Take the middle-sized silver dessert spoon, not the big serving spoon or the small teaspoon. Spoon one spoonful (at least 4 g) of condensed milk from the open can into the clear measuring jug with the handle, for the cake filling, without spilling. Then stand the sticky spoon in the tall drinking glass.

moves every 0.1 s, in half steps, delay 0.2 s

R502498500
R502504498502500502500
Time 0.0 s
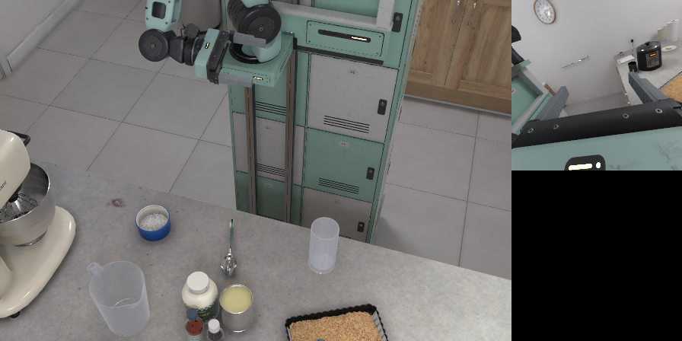C547 R499702513597507477476516404110e465627569

R503510496504502503500
R503522492509502506500
R506532489513504508500
R505546483518504513500
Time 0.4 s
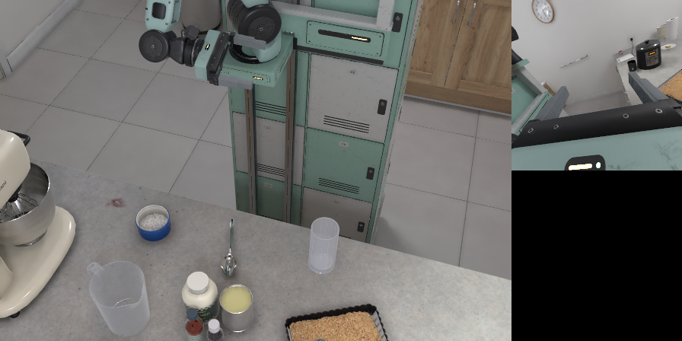C547 R499703513597508476475518405110e465627569

R506558479522506516500
R503570474525508519500
R503578472529512521500
R501582472530514524500
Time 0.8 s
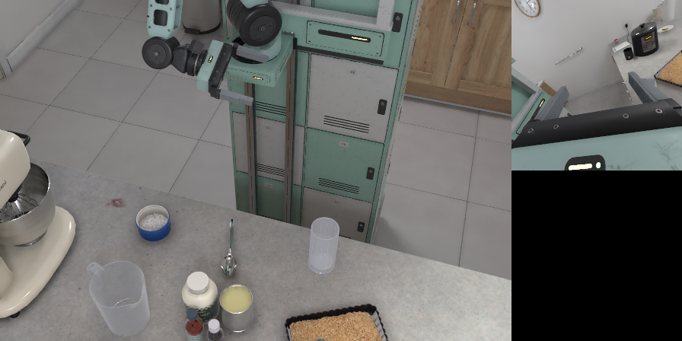C547 R499713509595520475470527408110e463629566

R501584474530514524489
R496584475530514524500
R494584475530516526478
R492584476528518527500
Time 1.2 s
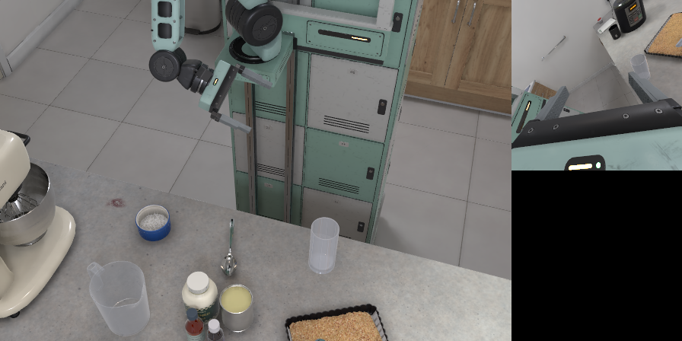C547 R499729503588538473458539418110e459632560

R492582478526518527466
R487580480524518527500
R486578477524520527488
R483576479522522526500
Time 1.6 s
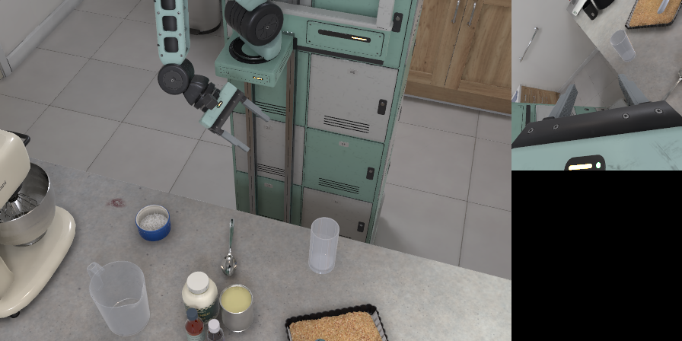C547 R497745498577557472442545432076e457635553

R483574481521524528488
R481572480519524528500
R479568480518524527488
R475566479516526527500
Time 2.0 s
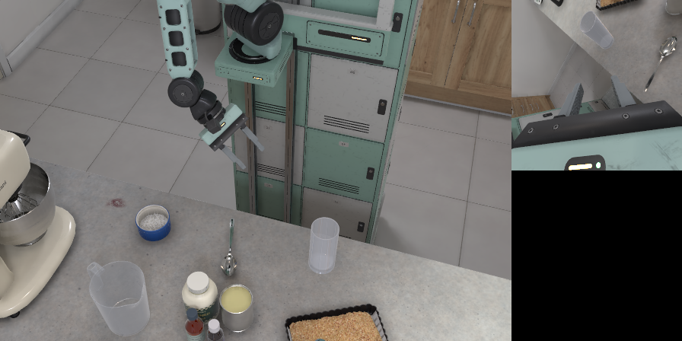C547 R494760494562574472426542448052e457638545

R475562481513528529494
R477556480509526528500
R478550484508524524500e491524470
R480544486506522521500
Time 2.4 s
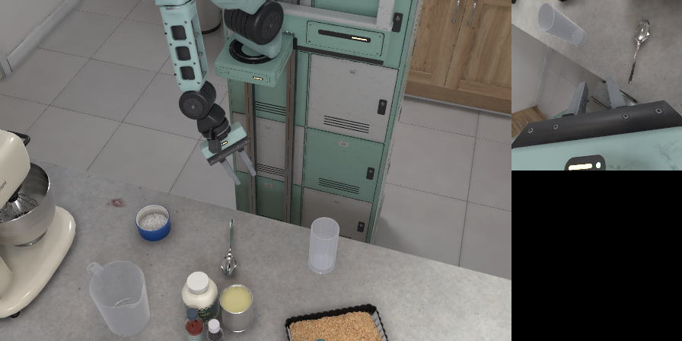C547 R489773490542586471412532466034e457643538

R482542489506522521500
R480540486504522521500
R477542482500524522500
R475548479498524522500
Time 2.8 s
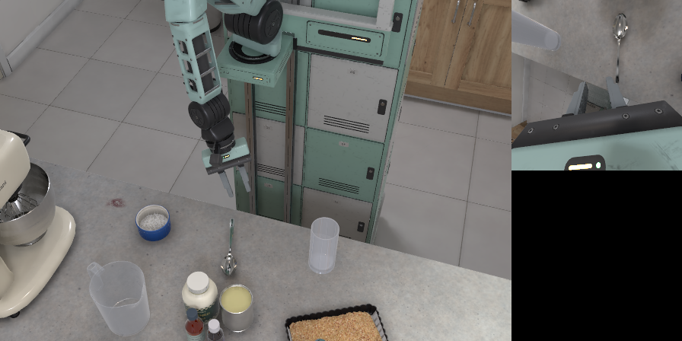C547 R485783487525592470404520481034e461647529

R479550478498522522500
R481552480499520520500
R485548483497516516500
R490544488496512511500e573552452
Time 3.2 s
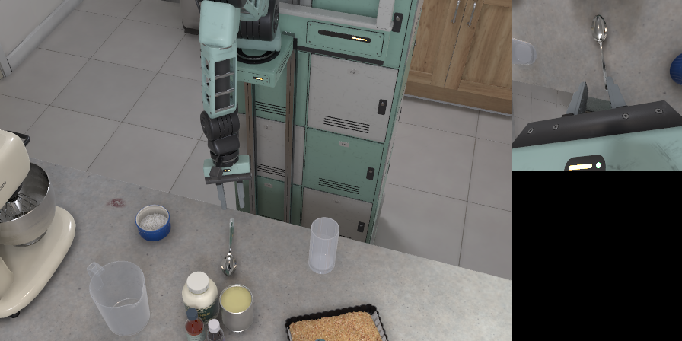C547 R481792483508594468400507495034e482652516

R494536491497508508500e561546462
R499528494e547536474
R501520496e525526482
Re512514492
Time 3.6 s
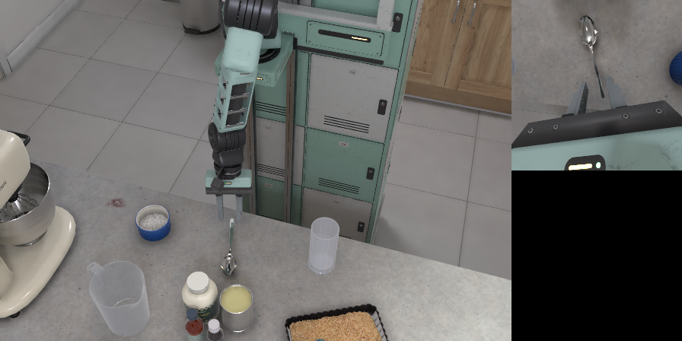C547 R479801481499594466400500502034e496661507

hold
hold
hold
hold
R502496502
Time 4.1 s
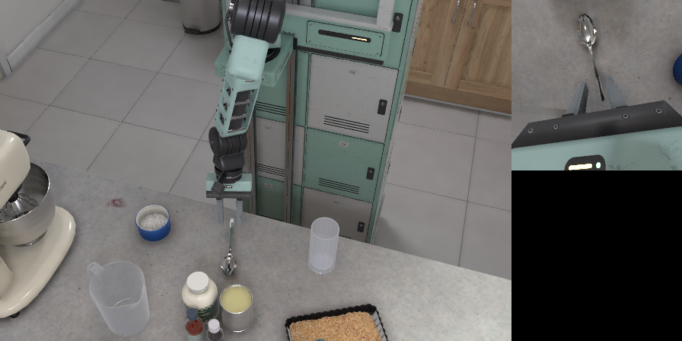C547 R479803480499594466400500502034e499664505

hold
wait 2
R502508500
R500520500500498500500
R500538498
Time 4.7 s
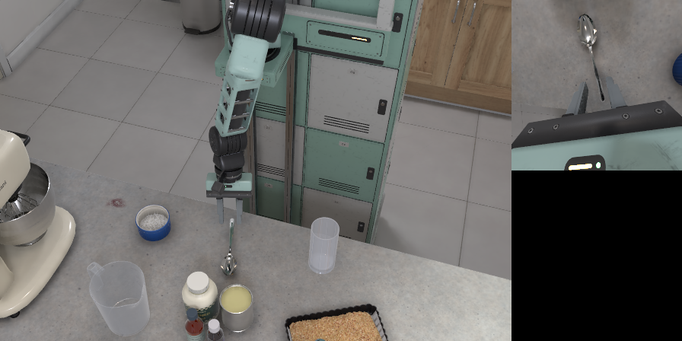C547 R479802480499594466400500503034e499664505

R499548496500496500500
R501548496
R501538496
R502526498
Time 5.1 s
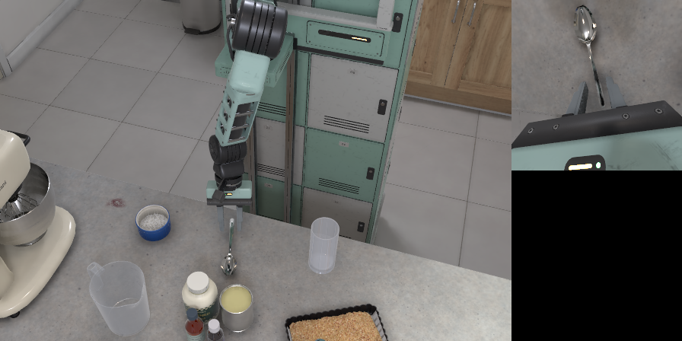C547 R479810480500594466400500500034e499671501

R502514498
hold
R500502500
hold
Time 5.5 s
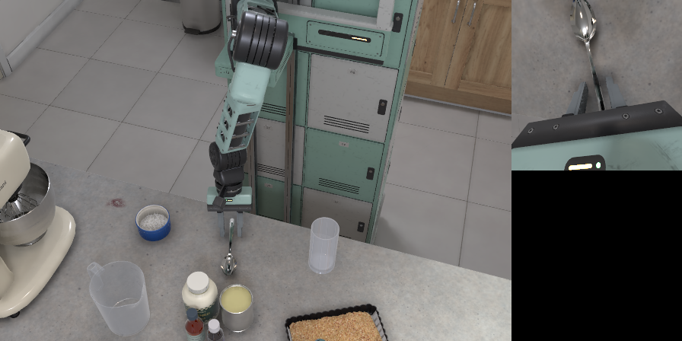C547 R479814479500594466400500500034e500676498

hold
R502498502
hold
R502498502500500500496
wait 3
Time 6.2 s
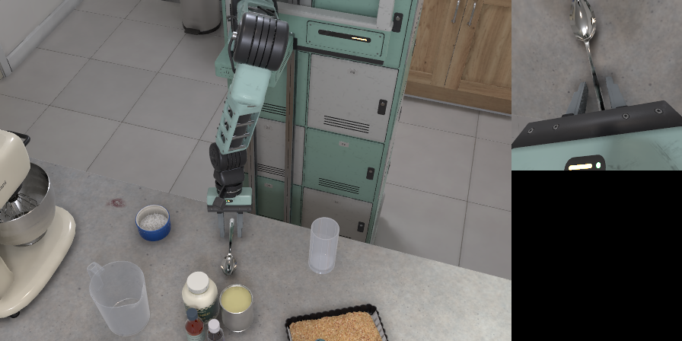C547 R479814479500594466400500500034e500677498

R502498502500500500470
hold
hold
hold
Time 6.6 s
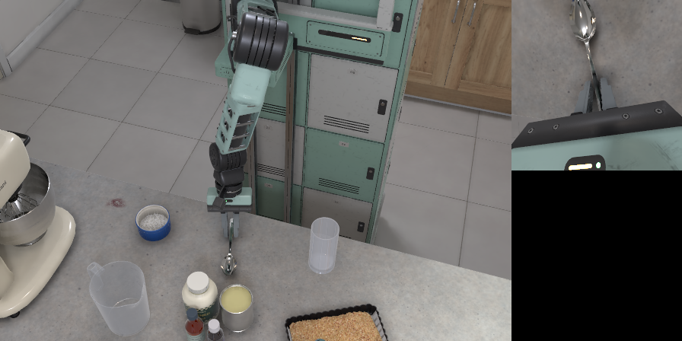C547 R479814479500594466400500500010e500676498

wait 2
R500490500
R500480500
R502458498504500501500
R505440495510502500500
R509416485514504498500
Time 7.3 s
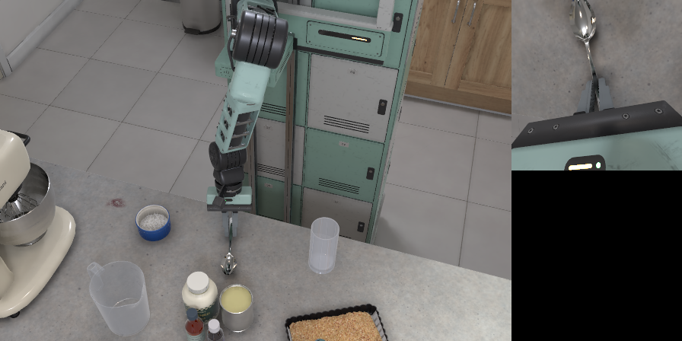C547 R479813479500594466400500500009e500675499

R510404477520504500500
R512402468524504500500
R510406457526504501500e369448566
R512414443529506499500
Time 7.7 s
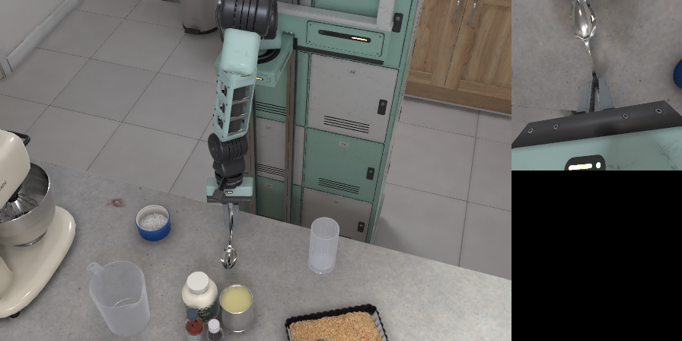C547 R480799477500597475400500502009e491659508

R522422433531506495500e410516515
R526436421535506496500e430550484
R525448413537506496500e446578458
R522464419535506496500e470592442
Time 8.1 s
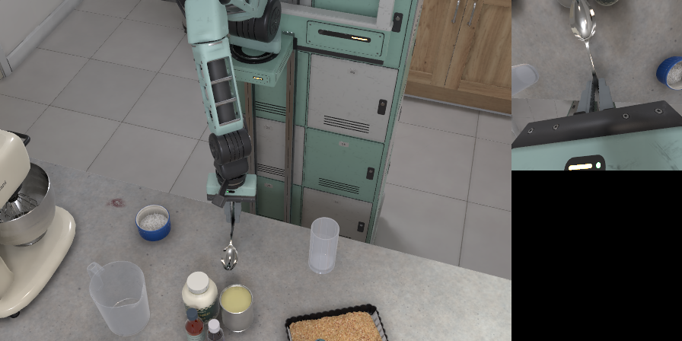C547 R483783466499600494400499506009e470654517

R519478428533506496500e486598439
R515490448525504496500e499584447
R510496465518504499500
R507498483510502500500
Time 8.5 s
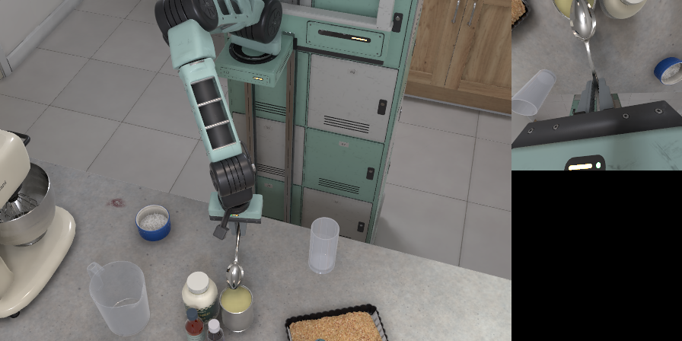C547 R487774450502598517400500510009e463670508

hold
hold
hold
R500508498498502500500
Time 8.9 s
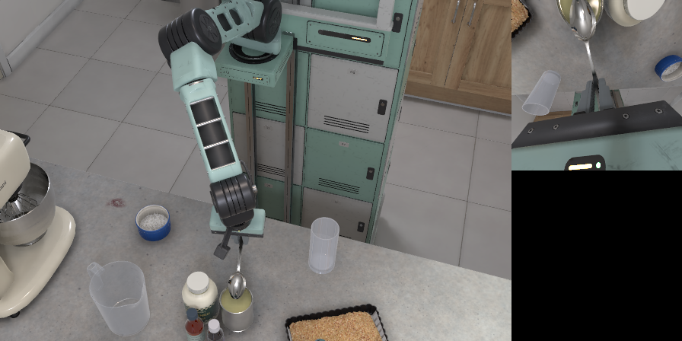C547 R488774445503596526401500511009e464678503

R499520494498502498500e485526495
R498536489497504493500e475542490
R498546486497504491500e473552489
R498548486497504493500e486546487
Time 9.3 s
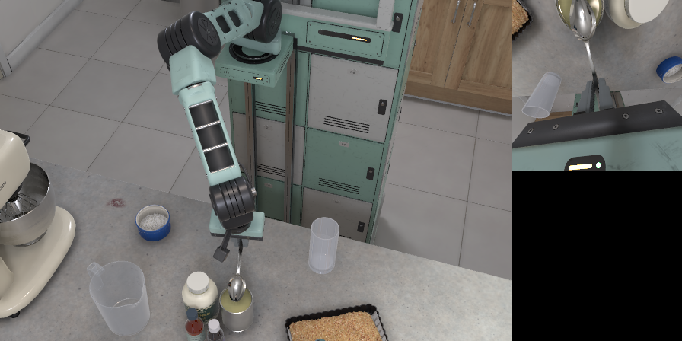C547 R488777445504597526401501512009e463680502

R501544484499502496500
R500532488
R499522492
R500510498
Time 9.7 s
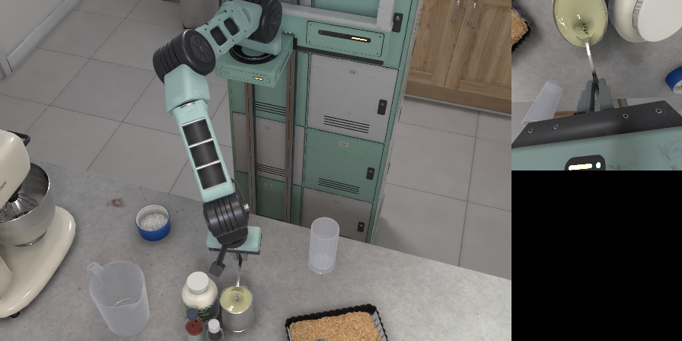C547 R487786441509596525401506514010e460689500

hold
hold
R502498502498500500500
R501500504494500501500
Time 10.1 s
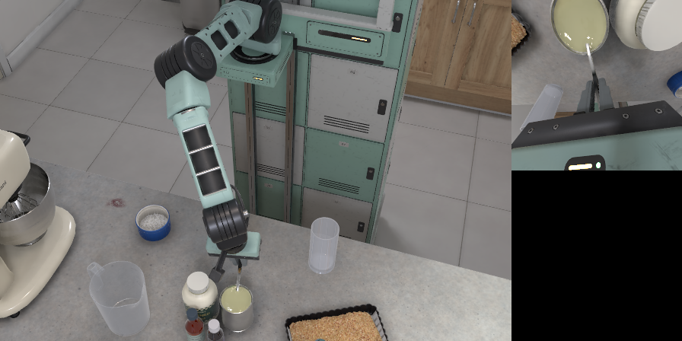C547 R487788441509597525401506514010e460692499

R503500509487500502500
R504504513477500504500
R503508517467500504500
R503512519460500505500
